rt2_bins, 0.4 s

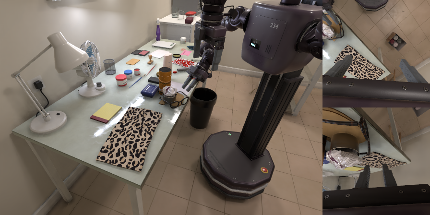R 434 -131 124, 72 18 -67, -21 98 4, 28. L 503 91 377, 0 0 -100, 0 100 0, 110. Camera 878 604 631, -30 -74 -60, -93 37 1

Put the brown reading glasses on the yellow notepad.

0 107 111 97 129 122 134 190 128 128 128 128 128 128 0
